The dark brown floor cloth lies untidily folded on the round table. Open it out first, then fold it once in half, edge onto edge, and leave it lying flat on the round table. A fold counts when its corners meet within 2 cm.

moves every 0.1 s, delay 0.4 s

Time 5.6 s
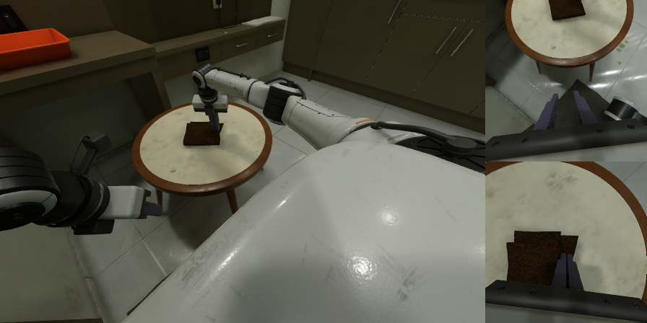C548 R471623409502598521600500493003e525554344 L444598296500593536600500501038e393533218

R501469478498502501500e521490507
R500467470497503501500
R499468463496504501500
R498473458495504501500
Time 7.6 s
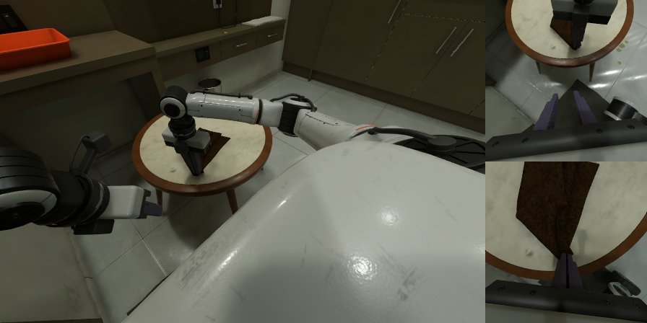C548 R460622345500600501595500469003e535563343 L444598296500593535600500501038e393533218

hold
R501502500500500500536
hold
hold
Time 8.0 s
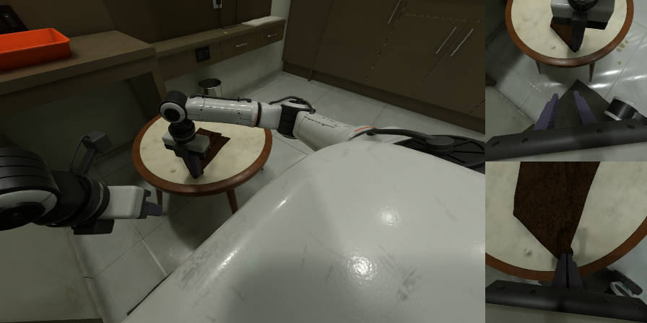C548 R460623344500600500595500469003e535564342 L444598296500593536600500501038e393533218

R500501500
hold
hold
R500500500500500500497
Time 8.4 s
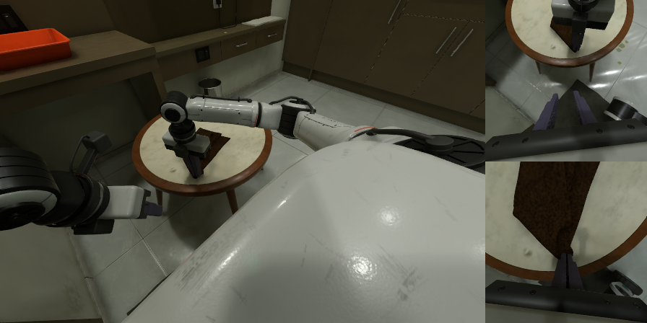C548 R460623344500600500595500469003e535564342 L444598296500593536600500501038e393533218

R500500500500500500490
R500500500500500500490
R500500500500500500510
hold
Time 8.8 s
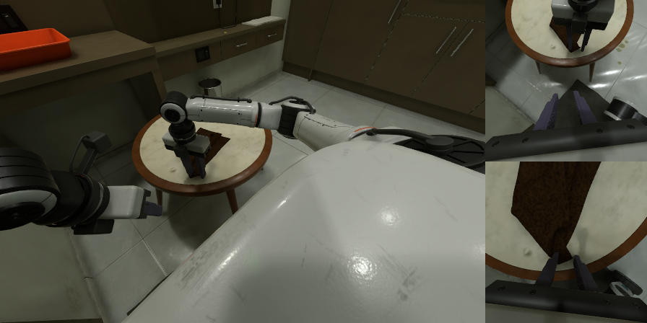C548 R460624344500600500595500469039e535564342 L444598296500593535600500501038e393533218

hold
hold
hold
R501497500
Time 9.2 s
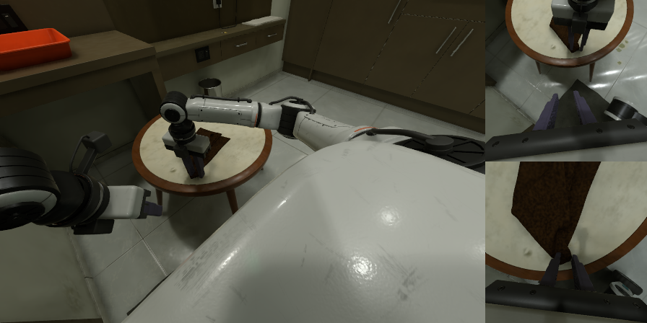C548 R460624344500600500595500469029e535564342 L444598296500593535600500501038e393533218

R504485500
R508475504 L502501505
R514474518500502500500 L506504517501501500500
R518480532500503500500 L511508528
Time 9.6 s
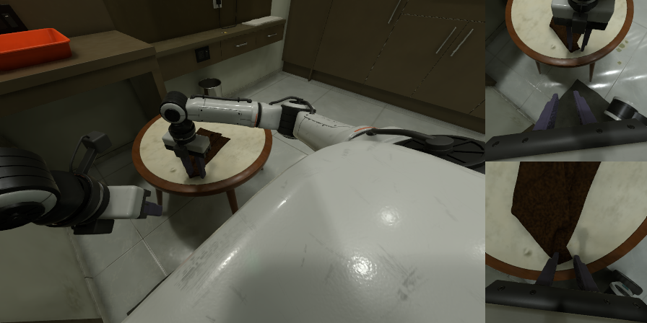C548 R460623344500600500595500469038e535564342 L444598296500593535600500501038e393533218

R520488540499504500500 L513509535501502499500
R520493544500505499500 L514510538
R520497546500505499500e510488504 L515512540502502499500e521507528
R519501545500504500500 L516514542
